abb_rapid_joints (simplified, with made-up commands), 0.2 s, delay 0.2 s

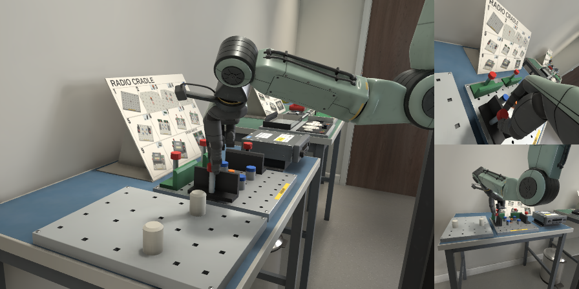R joints 26 1 103 -39 -98 75, 396 -300 922, -3 -2 -100, -34 -94 3, 10, tips 18 36 149, 21 75 150, 8 54 84, -13 50 75. Torso joints 789. Base. Camera 737 384 1157, -44 -87 -24, -90 44 5
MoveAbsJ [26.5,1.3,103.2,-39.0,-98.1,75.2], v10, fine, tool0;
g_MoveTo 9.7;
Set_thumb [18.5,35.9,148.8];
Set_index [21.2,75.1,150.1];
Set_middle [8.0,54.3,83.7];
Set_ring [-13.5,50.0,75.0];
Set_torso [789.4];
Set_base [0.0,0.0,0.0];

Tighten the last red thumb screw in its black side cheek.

MoveAbsJ [26.5,1.4,103.2,-39.1,-98.1,75.3], v10, fine, tool0;
g_MoveTo 14.6;
Set_thumb [9.8,33.1,148.9];
Set_index [29.2,77.6,150.0];
Set_middle [8.0,54.2,82.8];
Set_ring [-13.5,50.0,75.1];
Set_base [0.1,0.0,0.0];
